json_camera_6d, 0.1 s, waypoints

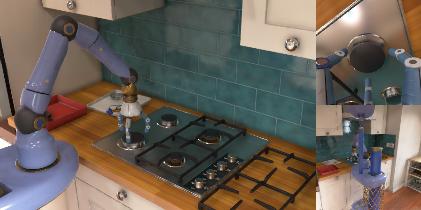R -107 116 1746, 3 91 42, 19 -42 89, 107, tips 0 -62 147, 53 30 147, -53 30 147. Base. Camera 882, -3 -91 -42
{"arm": {"position": [-0.107, 0.116, 1.746], "rotation": [-0.981, -0.054, 0.188, 0.193, -0.420, 0.887], "gripper": 0.107, "thumb": [0.000, -0.062, 0.147], "index": [0.053, 0.030, 0.147], "middle": [-0.053, 0.030, 0.147]}, "base": [0.000, 0.000, 0.000]}

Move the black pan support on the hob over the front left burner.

{"arm": {"position": [-0.107, 0.096, 1.736], "rotation": [-0.981, -0.051, 0.189, 0.193, -0.421, 0.886], "gripper": 0.108, "thumb": [0.000, -0.062, 0.147], "index": [0.054, 0.030, 0.147], "middle": [-0.054, 0.030, 0.147]}, "base": [0.000, 0.001, 0.000]}
